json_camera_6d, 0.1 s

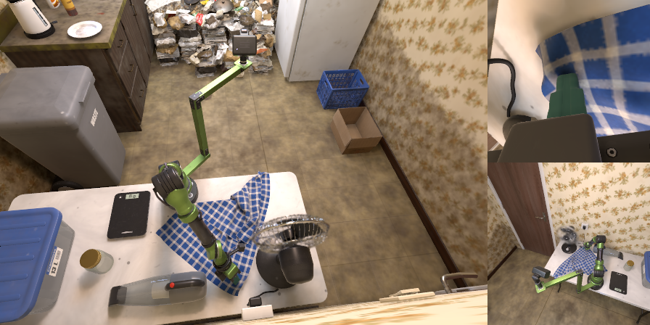R -33 476 957, 33 76 55, -68 -21 70, 0. Camera 1819, 3 -55 -84
{"arm": {"position": [-0.033, 0.476, 0.957], "rotation": [-0.654, 0.608, -0.450, -0.680, -0.213, 0.701], "gripper": 0.000}}

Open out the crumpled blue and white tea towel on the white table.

{"arm": {"position": [-0.035, 0.455, 0.935], "rotation": [-0.654, 0.601, -0.459, -0.681, -0.203, 0.704], "gripper": 0.000}}
